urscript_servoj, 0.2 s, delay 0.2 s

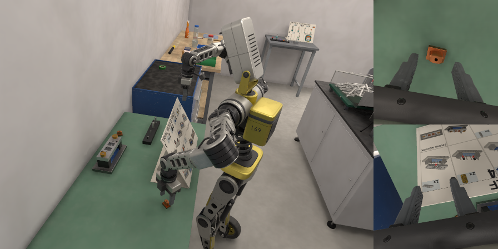R joints 120 15 -98 99 -61 86 -124, 365 4 302, 0 0 -100, -42 91 0, 44. L joints 54 121 -99 134 -107 48 -89, 145 443 52, 0 0 -100, -96 28 0, 54. Torso joints 484. Base. Camera -248 1038 910, 41 -73 -55, -83 -54 9
servoj([2.0991, 0.2535, -1.7153, 1.7286, -1.0645, 1.4936, -2.1606]) # right
rq_move(154) # right
servoj([0.9402, 2.1169, -1.7322, 2.3344, -1.8602, 0.8393, -1.5553]) # left
rq_move(130) # left
set_torso([0.484])
set_base([0.000, 0.000, 0.0000])

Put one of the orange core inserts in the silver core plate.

servoj([0.9305, 2.0639, -1.7705, 2.2990, -1.9026, 0.8111, -1.5204]) # left
set_base([0.000, 0.000, -0.0002])
